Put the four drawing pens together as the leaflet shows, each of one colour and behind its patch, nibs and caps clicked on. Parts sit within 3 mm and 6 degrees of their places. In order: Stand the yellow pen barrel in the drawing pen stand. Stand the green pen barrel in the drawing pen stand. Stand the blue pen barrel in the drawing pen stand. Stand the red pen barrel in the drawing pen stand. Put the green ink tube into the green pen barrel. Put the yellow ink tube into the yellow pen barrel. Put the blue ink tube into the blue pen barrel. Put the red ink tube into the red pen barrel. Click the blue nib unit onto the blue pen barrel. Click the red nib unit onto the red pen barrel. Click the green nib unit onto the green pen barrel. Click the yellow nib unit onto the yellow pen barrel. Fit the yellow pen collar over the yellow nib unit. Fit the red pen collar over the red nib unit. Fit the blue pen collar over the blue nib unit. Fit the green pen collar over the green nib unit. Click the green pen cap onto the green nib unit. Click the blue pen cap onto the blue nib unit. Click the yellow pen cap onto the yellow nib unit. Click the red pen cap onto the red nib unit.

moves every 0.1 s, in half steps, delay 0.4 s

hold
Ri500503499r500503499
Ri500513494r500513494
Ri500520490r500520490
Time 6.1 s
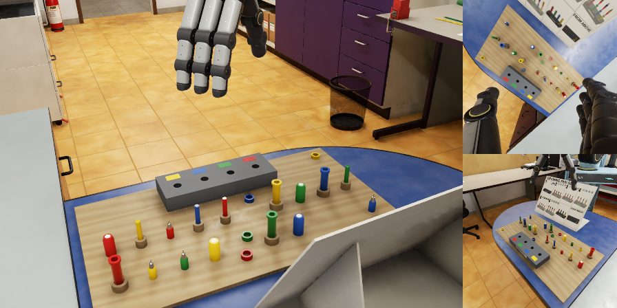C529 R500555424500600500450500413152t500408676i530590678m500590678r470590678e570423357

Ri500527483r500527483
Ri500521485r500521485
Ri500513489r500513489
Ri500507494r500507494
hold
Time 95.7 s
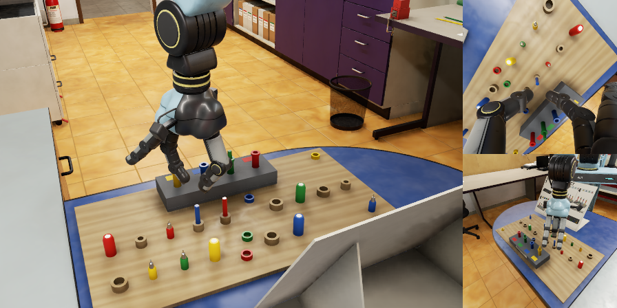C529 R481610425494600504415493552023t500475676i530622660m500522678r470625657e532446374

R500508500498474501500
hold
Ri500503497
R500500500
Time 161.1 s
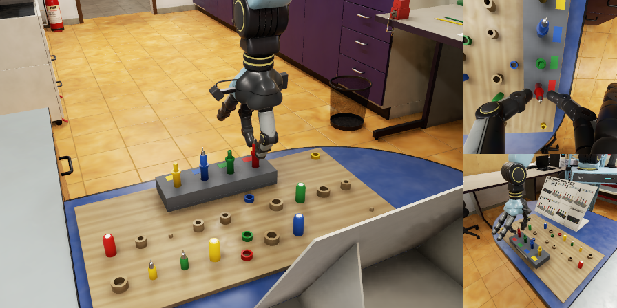C529 R511615468497600506462493592026t500474675i530623658m500523678r470623658e540458393

R495450489500498500500r500503497
R486460476500484500500
R482474462500470500500
R477488451499462498500
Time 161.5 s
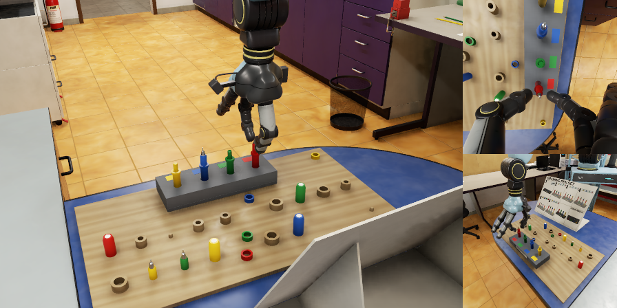C529 R511610468497600506462493592026t500474675i530623658m500523678r470623659e541455391

R474496446499458498500i500503497
R471500445500458500500
R475500448500460500500
R476498445500460500500
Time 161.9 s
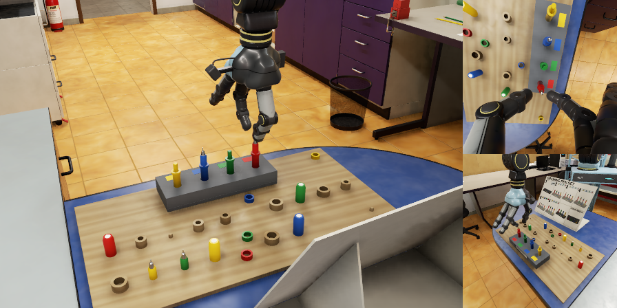C529 R509602463496600506453492588026t500474675i530623659m500523678r470622659e543449386

R472500447500460500500m500501500
R474500446500460500500
R474500446497460499500
R474500446497460499500
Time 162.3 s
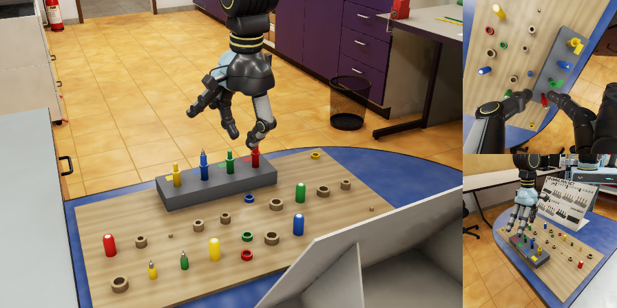C529 R504602454495600506432492573026t500474675i530623659m500523678r470622659e545446383

R473500449500460500500
R472500447500460500500
R473498449500460500500
R475498448498460501500
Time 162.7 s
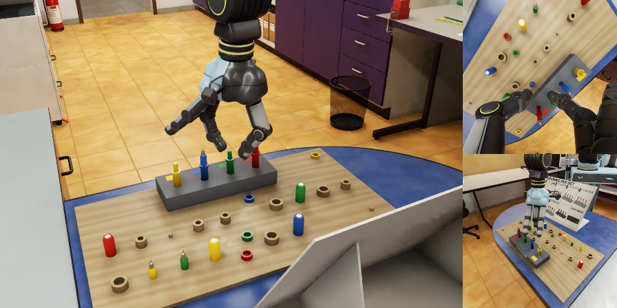C529 R499602443494600504414492551027t500474675i530622659m500524678r470622659e546443380

R477500447498460501500
R477500447500460500500
R474502446500460500500
R471500448500460500500
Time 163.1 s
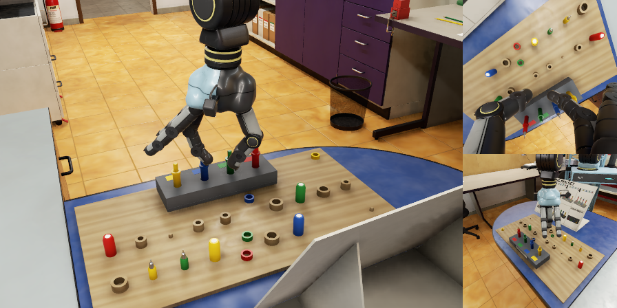C529 R493602430493600502402493521027t500474675i530622659m500524678r470622659e546441378

R473502449499460498500
R474500446499460498500
R473500444500460500500
R472500447500460500500
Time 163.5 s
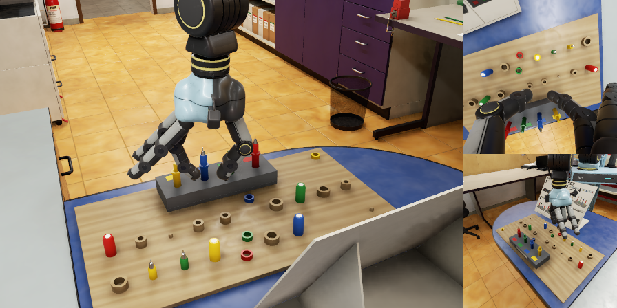C529 R487602419493600500401493492027t500474675i530622659m500524678r470622659e547440376

R473506449498460501500
R478522459498458501500
R484538470500458500500
R490552485500460500500
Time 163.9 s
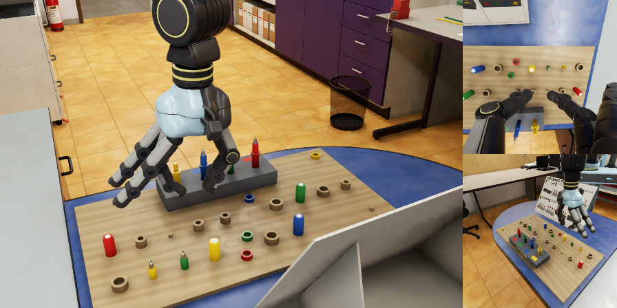C529 R483602410494600498406494467027t500474675i530622659m500524678r470622659e545440375

R495556494500460500500
R500556500500460500500
R500550500500460500500
R500542500500460500500
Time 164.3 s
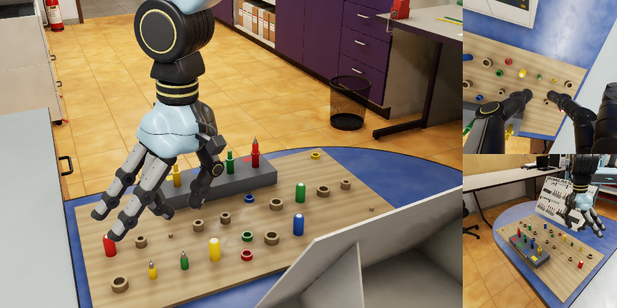C529 R478606400495600496421494438027t500474675i530622659m500524678r470622659e542442376

R501534502500460500500
R501524502500460500500
R500514500500464500500
R500506500501476502500
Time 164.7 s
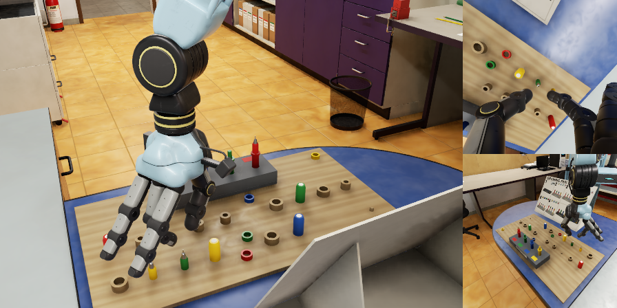C529 R477616399496600495439494421027t500474675i530622659m500524678r470622659e538450384

hold
hold
hold
hold
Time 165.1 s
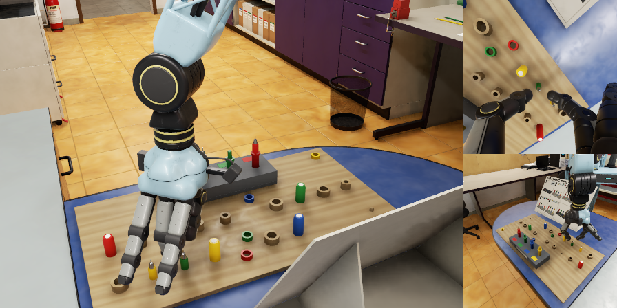C529 R477622399498600494467494406027t500474675i530622659m500524678r470622659e538456390

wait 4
R500506500
R498514501t500501500i500502498m500499500r500502498
R498524501t500502500m500497500
R500530500t500506498i500499501m500491497r500499501
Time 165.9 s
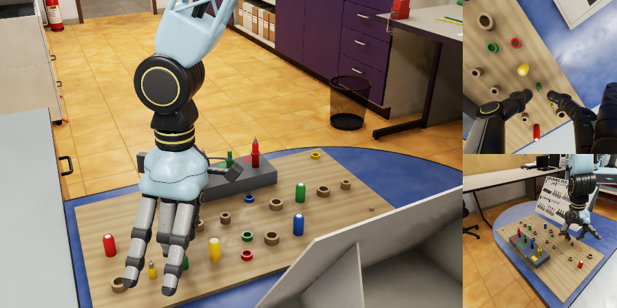C529 R477623399498600494471494404027t500474675i530622659m500524678r470622659e539456390

R500532500t500501500i500503497m500499500r500503497
R498528501t500504499i500502498m500495498r500502498
R500522500t500499501i500504497m500503502r500504496
R502518499i500505496r500505496
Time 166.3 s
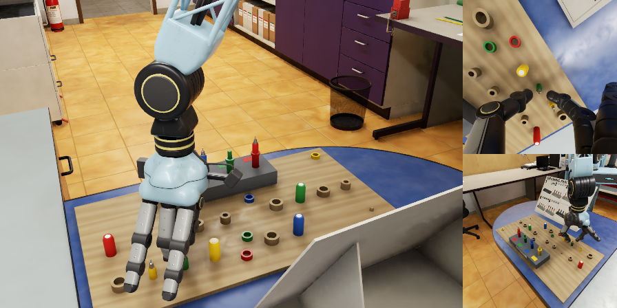C529 R477626400498600494471494404024t500475675i530622660m500522678r470621660e537457391

Ri500503497
Rr500503497
Ri500501499
Rt500501501m500498500
